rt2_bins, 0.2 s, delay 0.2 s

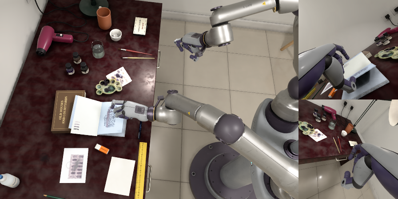R 521 -281 185, -4 2 -100, 81 -58 -4, 17, tips 17 24 115, 26 79 114, 5 36 98, -11 31 88. L 760 31 77, 65 8 -75, -75 -10 -66, 35, tips 18 -11 126, 26 -89 127, 5 -36 99, -11 -31 88. Camera 587 462 1121, 5 -45 -89, -97 -23 7

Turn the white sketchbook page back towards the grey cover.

0 128 128 128 128 128 128 216 128 128 128 128 128 128 128 128 128 128 128 128 145 130 144 131 107 128 173 128 128 128 128 128 128 128 128 128 128 128 128
